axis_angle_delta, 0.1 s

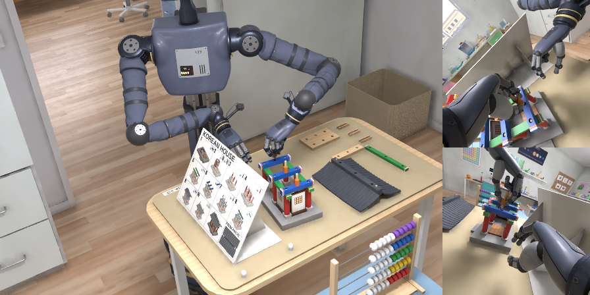R 328 170 119, 26 40 -88, 92 17 35, 31, tips 15 24 124, 24 70 126, 6 70 126, -10 40 66, -21 39 60. L 410 275 194, 1 -6 -100, -34 94 -6, 9, tips 15 -35 124, 24 -60 126, 6 -58 125, -10 -41 60, -21 -40 54. Base. Camera 1990 133 1263, -84 -3 -55, 3 100 -9

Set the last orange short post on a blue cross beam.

right gripper: 3.2; thumb: 0.0 0.0 0.0; index: 0.0 0.0 0.0; middle: 0.0 0.0 0.0; ring: 0.0 0.0 0.0; little: 0.0 0.0 0.0
left position: 0.0 0.0 -0.1; rotation: -0.98 -0.19 -0.02 1.7; gripper: 0.0; thumb: 0.1 -0.5 -0.1; index: 0.0 0.3 -0.1; middle: 0.0 0.2 -0.1; ring: 0.0 0.0 0.0; little: 0.0 0.0 0.0
base: 0.0 0.0 0.0
